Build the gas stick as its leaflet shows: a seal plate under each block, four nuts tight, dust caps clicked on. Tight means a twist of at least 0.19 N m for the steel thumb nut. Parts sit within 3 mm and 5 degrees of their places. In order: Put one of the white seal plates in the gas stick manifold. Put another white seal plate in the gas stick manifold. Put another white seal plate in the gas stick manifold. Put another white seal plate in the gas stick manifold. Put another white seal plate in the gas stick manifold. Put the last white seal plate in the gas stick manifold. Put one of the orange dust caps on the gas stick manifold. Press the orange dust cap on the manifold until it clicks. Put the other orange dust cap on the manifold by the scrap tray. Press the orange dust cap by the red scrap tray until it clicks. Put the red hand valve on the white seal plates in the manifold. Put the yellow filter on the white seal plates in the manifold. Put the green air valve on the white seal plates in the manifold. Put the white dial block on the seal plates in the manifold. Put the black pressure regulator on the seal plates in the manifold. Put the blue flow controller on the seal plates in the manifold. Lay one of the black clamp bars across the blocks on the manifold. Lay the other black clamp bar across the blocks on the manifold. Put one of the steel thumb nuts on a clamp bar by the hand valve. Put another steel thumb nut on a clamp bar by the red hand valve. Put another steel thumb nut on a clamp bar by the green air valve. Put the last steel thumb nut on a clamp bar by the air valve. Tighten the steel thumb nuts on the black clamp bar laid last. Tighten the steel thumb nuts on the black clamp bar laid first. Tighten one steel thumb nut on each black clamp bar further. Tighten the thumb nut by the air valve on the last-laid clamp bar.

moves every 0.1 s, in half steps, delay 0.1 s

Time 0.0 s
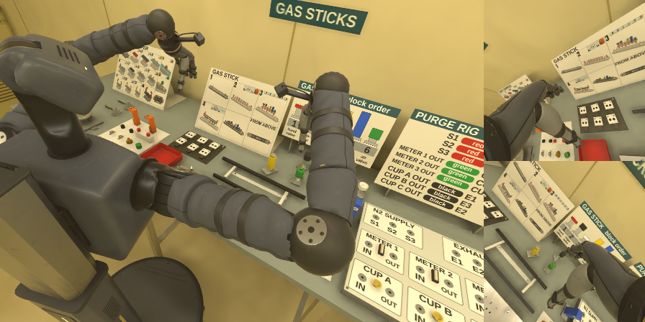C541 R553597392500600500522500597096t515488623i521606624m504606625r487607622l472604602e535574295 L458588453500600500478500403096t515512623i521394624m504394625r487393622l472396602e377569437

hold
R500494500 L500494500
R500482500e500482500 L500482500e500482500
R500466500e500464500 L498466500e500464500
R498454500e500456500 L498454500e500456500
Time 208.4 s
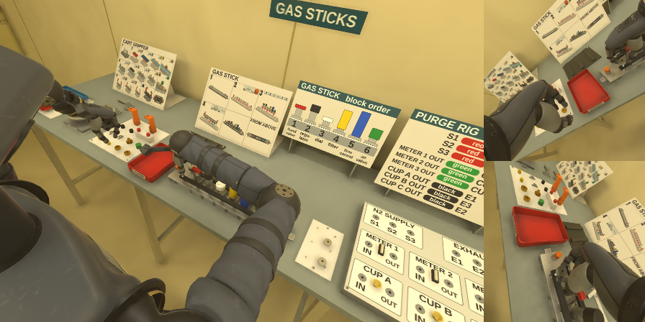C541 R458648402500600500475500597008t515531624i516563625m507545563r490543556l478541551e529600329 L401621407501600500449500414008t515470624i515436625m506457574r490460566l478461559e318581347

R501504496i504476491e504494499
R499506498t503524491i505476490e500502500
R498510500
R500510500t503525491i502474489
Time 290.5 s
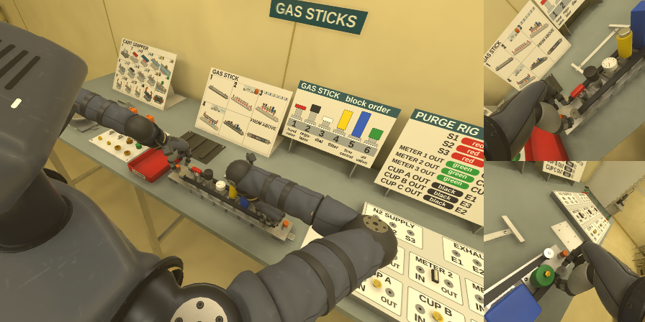C541 R534653356501600500600500491015t516526624i515567626m507544563r490543557l478541551e567592306 L458643402500600500432500427016t515475625i515431626m506456574r490460566l479461560e364571396

R500500498500418502500l500499501e529462447
R500500498500400502500t499500500m500500505r500500503l500500503
R500498498500392500500r500500504l500499503
R500498500500390500500l501499506e532476395
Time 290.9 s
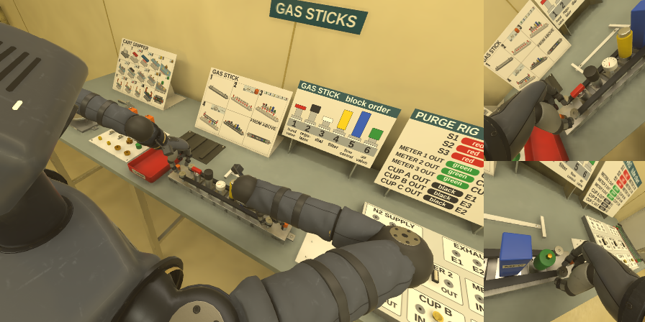C541 R534653356500600500582500558015t516526624i515568626m507543568r490542560l478540554e574586291 L458643401500600500432500427016t515475625i515431626m506456574r490460566l479461560e364571396

R500498500502396500500m499500502
R500498500501404502500m499500502r500500502l501500504
R500498500502430500500t499505500i500494500m499500505r500498504l500500502
R502498500502468500500
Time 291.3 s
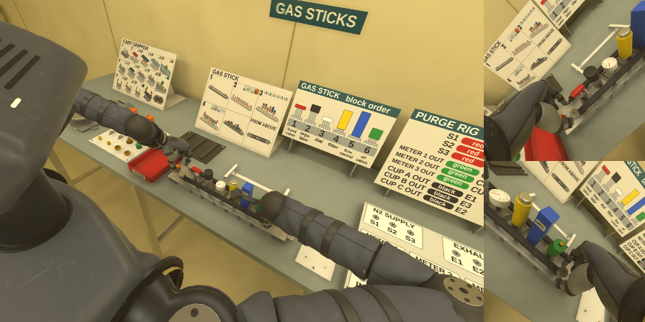C541 R534652356501600500527500596014t515527624i515568626m506543571r490542564l479539559e578583272 L458643401500600500432500427016t515475625i515431626m506456574r490460566l479461560e365571396

Ri501494500
Rt500507498i501491497
R500500500t502523492i504476491m500500498r500500498l500500498
Rt504536483i507465482m500500497r500500497l501500497
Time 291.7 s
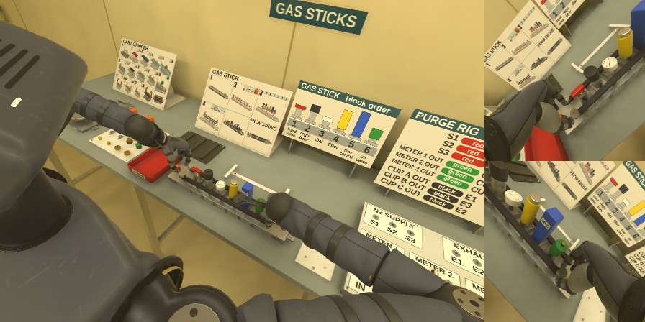C541 R534653356500600500524500597009t515529624i515564625m506543574r490540565l478539559e578583271 L458643402500600500432500427016t515475625i515431626m506456574r490460566l479461560e364571396

R500500500500522500500t504537482i507463481
R502500499500562500500t504534485i507466483m500500497r500500497l501501497e496502550
R502500499500590500500t504536483i507464481m500500497r500500497
R504500499500598500500t504534484i506465482m500500497l500500498
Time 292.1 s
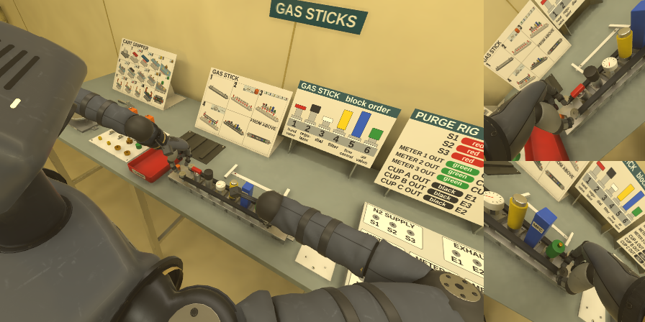C541 R534653356500600500551500586006t516532624i516563625m506544570r490540562l479540556e577583276 L458643401500600500432500427016t515475625i515431626m506456574r490460566l479461560e364571396

R502500499498598500500t503530487i505469485m500500497r500500497l500500498e474518599
R503500497498598500500t502522492i503477491m500500497l500500498
R501502496499598498500t502514496i502485495m500500497r500501497l500501498e463498592
R499502494498598500500t502511497i501488496m500500497r500501497l500501498e458462587 Le500502500
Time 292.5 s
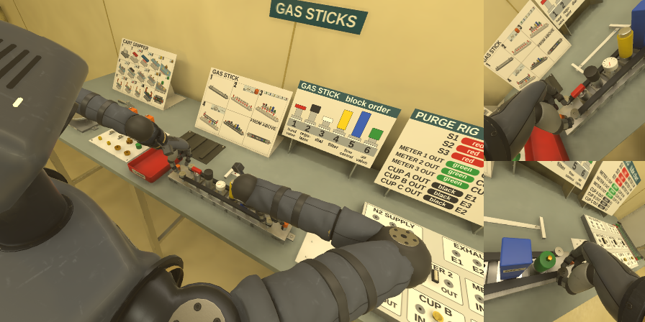C541 R534653357499600501598500520007t514531624i515563625m506544566r490540558l479540553e570587301 L458643402500600500432500427016t515475625i515431626m506456574r490460566l479461560e364571396

R499500494498576500500t503513496i502486495m500500497l500501498e467456560
R499500494498538500500t505515495i502483494r499501499
Rt506520493i503479492m500501498l500501499
Rt507528489i505472488r499502500
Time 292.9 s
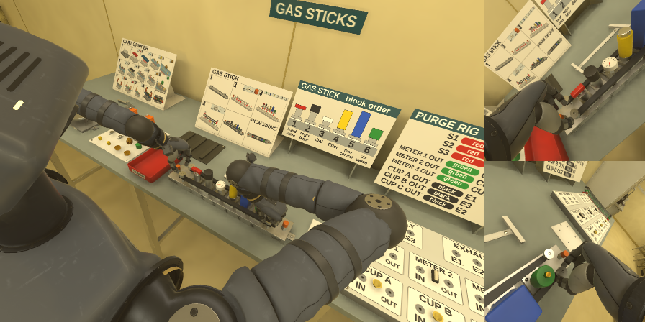C541 R535653356500600500599500484008t513531624i516563625m506544563r490541556l478541551e565581309 L458643402500600500432500427016t515475625i515431626m506456574r490460566l479461560e364571396

Rt508535484i506466483
Rt504518494i503482494r500501500
Rt500499500i500501500m500499501r500499500
R498500500t500498500i500502500
Rt500497500i500503500
hold
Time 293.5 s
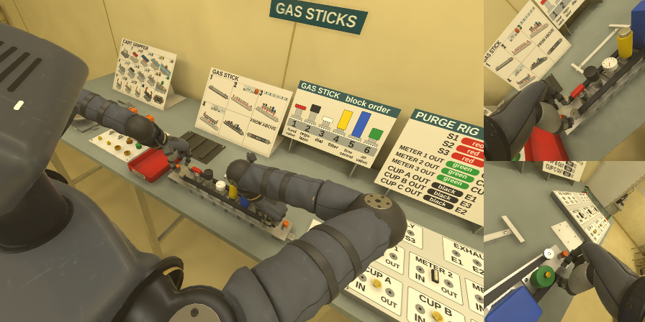C541 R535653356500600500599500485011t513529624i516565625m506544563r490542556l478542551e565581309 L458643402500600500432500427016t515475625i515431626m506456574r490460566l479461560e364571396

hold
R500500500500480500500
R500500500500446500500e515480473
R500498500500418500500
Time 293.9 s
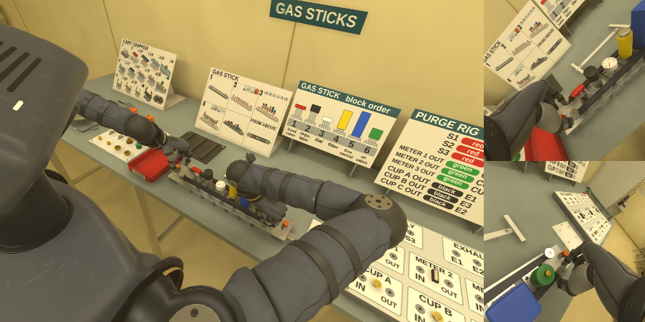C541 R534653356500600500600500496013t513527624i516566625m506544563r490542556l478542551e567580306 L458643402500600500432500427016t515475625i515431626m506456574r490460566l479461560e364571396

R500498498500400500500e532474429
R500500498502392500500
R500498500501390502500e535486391
R500498500500396500500t501499500m500500504r500500502l500499501
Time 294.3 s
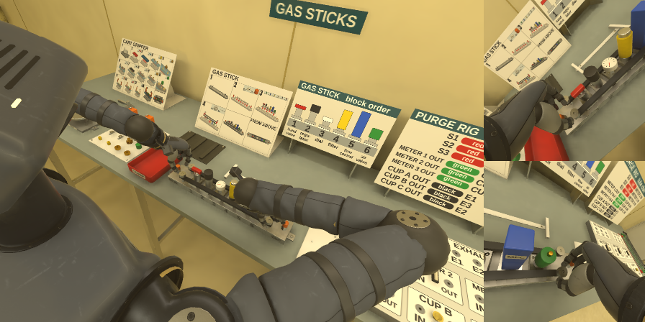C541 R534653356500600500575500566013t513527624i516566625m506544563r490542556l478542551e574575288 L458643401500600500432500427016t515475625i515431626m506456574r490460566l479461560e364571396

R500498500502406500500i499501500m500500505l501497503e519488406
R500498500502430500500t502504501i499496500m500500510r500499509l501497509
R500498500502468500500t501503501i499501500
Rt501504501
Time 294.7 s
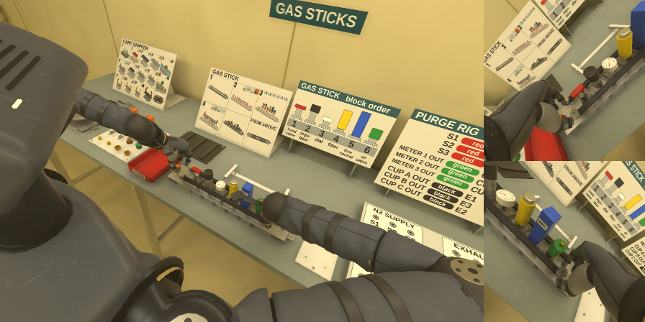C541 R534652356501600500525500597011t514528624i515566626m506543571r490541562l479539556e577573275 L458643401500600500432500427016t515475625i515431626m506456574r490460566l479461560e364571396

R502500500500500502500t501507498i501492498
Rt503524491i504475491m500500498r500500498l500501498
Rt505538482i507462482m500500497r500500497l501500497
Rt506541478i508461478m500500497l501500497
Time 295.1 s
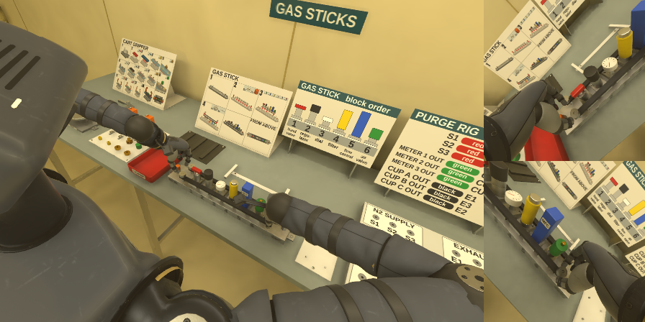C541 R534653356500600500524500597008t514531624i516563625m506543573r490541564l479539558e577574274 L458643401500600500432500427016t515475625i515431626m506456574r490460566l479461560e364571396

Ri508461478m500500497r500500497l501501497
R500500500500522500500t506540480i507463480m500500497r500500497l501501497
R500500500500562500500t507537481i507464481m500500497
R502500500500590500500t507534484i506466483m500500497r500501497l500500498e486506583
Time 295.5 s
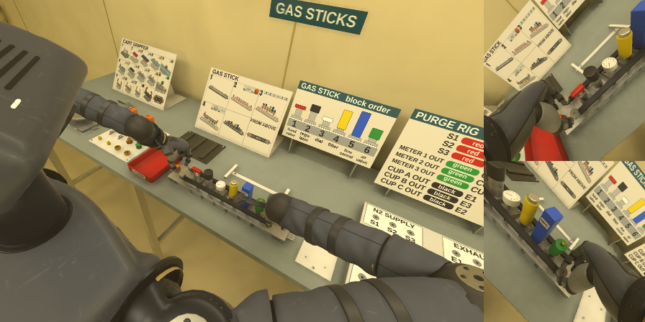C541 R534653356500600500536500593007t512532624i516563625m506544569r490541561l479540555e576575279 L458643401500600500432500427016t515475625i515431626m506456574r490460566l479461560e364571396

R502500500500598500500t510531486i505469486m500500497l500500498
R502500499499598498500t512529488i504472488m500500497r500501497l500500498e472510598
R503500497499600498500t514527490i503475490m500500497l500501498
R506502493498600500500t510525491i502478491m500501498r500501498e466516578
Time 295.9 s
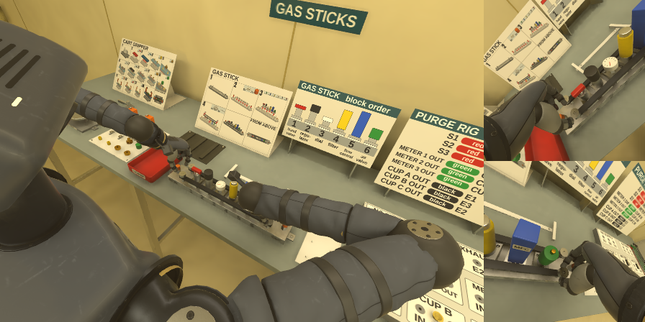C541 R534653357499600501584500554006t511531623i517561625m506544566r490541558l479540553e572576295 L458643402500600500432500427016t515475625i515431626m506456574r490460566l479461560e364571396

R505502489498600500500t510522492i502481492m500501498e467514566
R503502486496578499500t510521493i502483493m500501499r500501499l500501499e474508547
R498502481496538499500t499514495e487500521
Rt495508498i502486495e497498505
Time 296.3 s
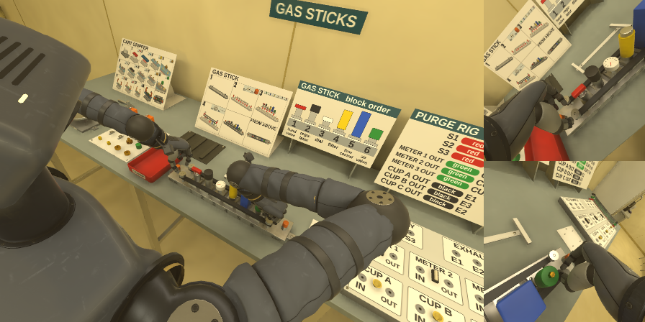C541 R535653359501600501599500489000t522544620i516556623m507544563r490542556l478541551e565579309 L458644402500600500432500427016t515475625i515431626m506456574r490460566l479461560e364571396

Rt495508497i503484494
Ri503484494
Rt494505497i502486494m500500501l500500501
Rt493494502i500497498m500499505r500499502
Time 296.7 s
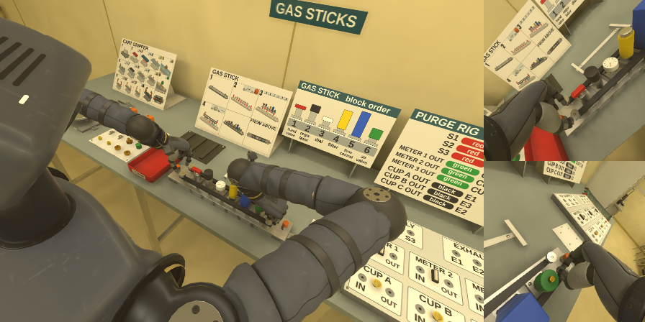C541 R536653358501600501599499484000t524548619i517556624m507545563r490543556l478542551e565579310 L458644402500600500432500427016t515475625i515431626m506456574r490460566l479461560e365571397

Rt491482505i498508501m500498507r500498505l501498505
R490500483t491479506i498511502m500499509r500498509l501498508
Rt488475506i498512502
Rt486471506i499507501m500501504l500499504
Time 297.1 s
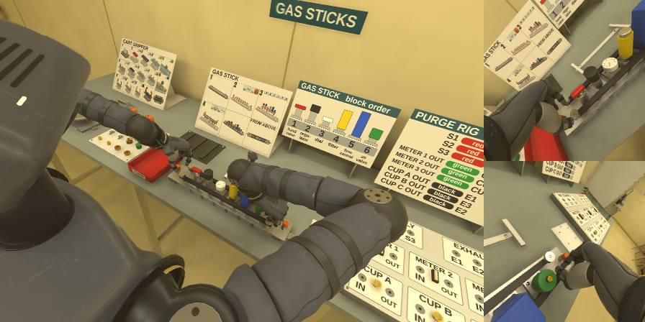C541 R536653357501600501599499484000t527546619i515565625m507543571r490540563l479540557e565579310 L458644402500600500432500427016t515475625i515431626m506456574r490460566l479461560e365571397

R488502489497498503500t484468505i500502500r500500502
Rt481465505i500499500
Rt479463504
Rt477461503
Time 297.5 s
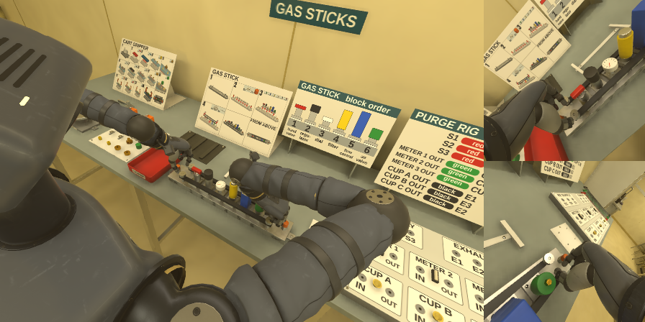C541 R537652357501600501598499483001t526540621i515568626m507544574r490540566l479539559e565579309 L459644402500600500432500427016t515475625i515431626m506456574r490460566l479461560e365571397

R480506489498476501500t475460502
R493500496500444500500t490490499
R502500500500416502500t506514501
R504500501500400502500t511521501e535474426
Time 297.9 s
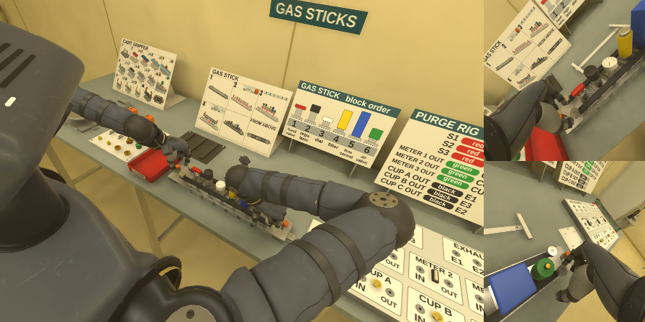C541 R534653356500600500598500520033t505508624i515568626m507544574r490540566l479539559e568577304 L458643401500600500432500427016t515475625i515431626m506456574r490460566l479461560e364571396

R502500499500392500500t510517500
R499496498502390500500e537484390
R498496500502394500500t502504500
R500498500502404500500
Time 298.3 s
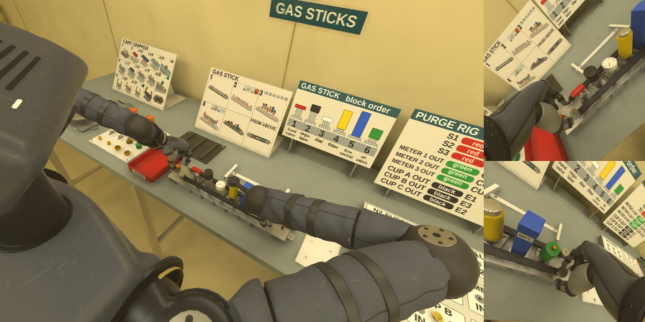C541 R534653356500600500561500579017t515524624i515568626m507544574r490540566l479539559e574574288 L458643401500600500432500427016t515475625i515431626m506456574r490460566l479461560e364571396

R502500500502430500500t500504500i500494500e514512425
R502498500501468502500t500505500
R500498502500492502500t500505500i500494500
Rt500504500i500498499
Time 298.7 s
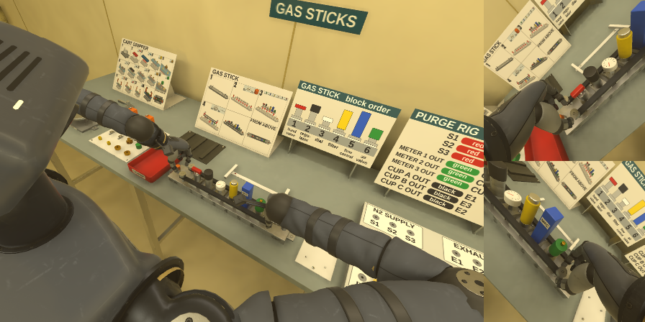C541 R535652356500600500524500597011t515528625i515565626m507544574r490540566l479539559e577575274 L458643401500600500432500427016t515475625i515431626m506456574r490460566l479461560e364571396

R500500500t501511497i502485496m500500499r500500499l500500499
Rt503522492i505475490m500500497r500500497l501500497
R500500500500522500500t503526490i505471488
R498500500500562500500t502524491i504474489m500500497r500500497l501501497
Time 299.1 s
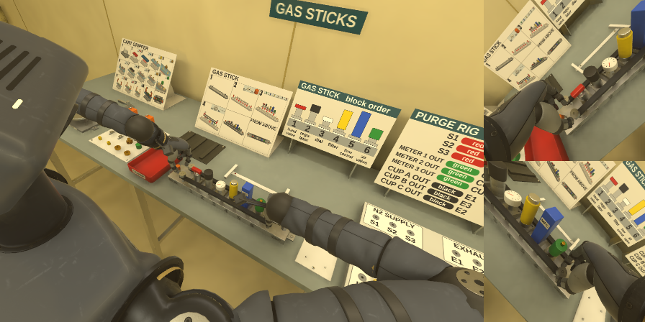C541 R535653356500600500530500595008t516530624i519563626m507544571r490540564l479539557e577575275 L458643401500600500432500427016t515475625i515431626m506456574r490460566l479461560e364571396

R498500500500588500500t502524491i502473489m500500497r500500497l501500497e486510583
R498500500500596500500m500500497l500500498
R500500500500600498500t508523492i504475490m500500497r500500497l500500498e471512600
R501500496499600498500t512522493i504478492m500500497r500500497l500500498
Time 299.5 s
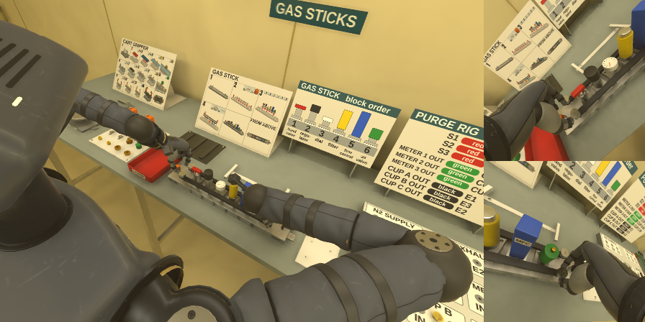C541 R534653357499600501584500554007t505531623i515561625m507544568r491540560l479539554e573578294 L458644402500600500432500427016t515475625i515431626m506456574r490460566l479461560e364571396

R499500494498600500500t516519494i503481493m500500497l500501498e466518582
R498502491498600500500t520517496i502485495m500500497r499501498l500501498e464508573
R496500493498578500500t519513497i500488496m500500497e468496556
R493498502500538500500t516510498i502489497m500501498r499501499l500501499
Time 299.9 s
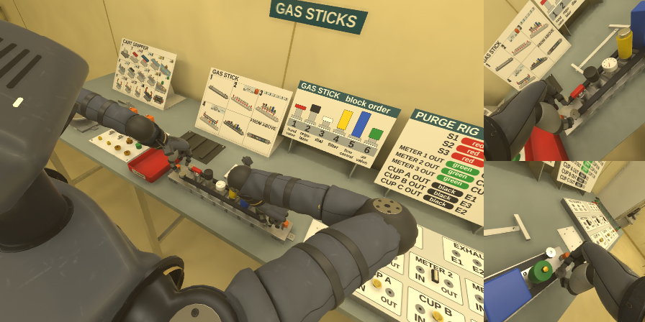C541 R535653354500600500599500490004t508534623i515561625m507544564r490541558l479540552e566580308 L458643401500600500432500427016t515475625i515431626m506456574r490460566l479461560e365571397

R497498512500512500500t508506499r500501499
Ri502490497l500501499
Rt507505499r500501499 L499502504
R497498512t505503500i501495499 L490494508498498500500
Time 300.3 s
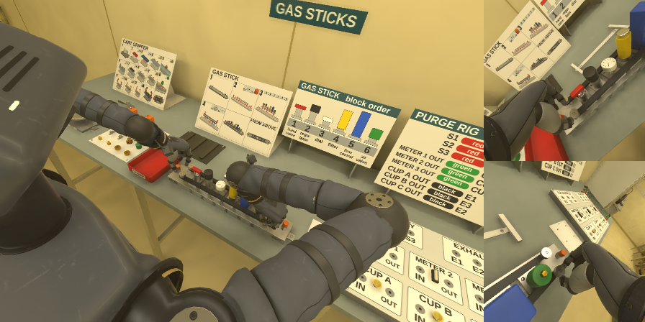C541 R535653355500600499599499484004t508534623i516561626m507545563r490541557l478541551e565580309 L458643401500600500432500427016t515475625i515431626m506456574r490460566l479461560e364571396

Rt501500500i499500500r500499500l500500501 L473482518498494500500
Rt501499500i500501500r500499501 L454466530500488500500
R498500510t502497500i500502499 L437454538500484500500e436494460
Rt502497500i500502499 L428446542500482500500
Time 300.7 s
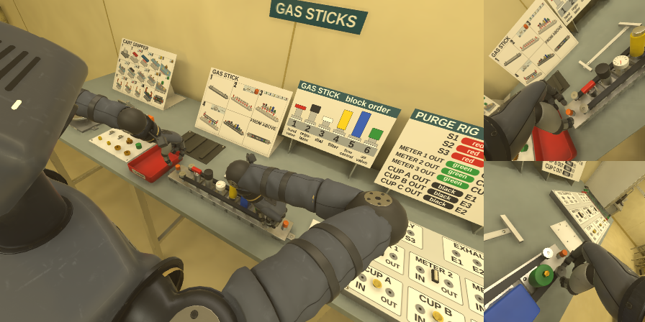C541 R534653356501600500599499484009t507532623i515566626m507545563r490541557l478541552e565580310 L449636407500600500438500421016t515475625i515431626m506456574r490460566l479461560e354570390

Rt503494500i500503499m500500502r500500502l500499501 L426444542500482500500
R500488500500498500500t505493501m500500504r500500504e500482498 L436452536500486502500
R502468499500496500500t505496501m500500506l501498503e497456497 L452464527500490502500
R512456493500484500500t504499501m499500506r500500502l501498504e508446475 L473478518500492500500
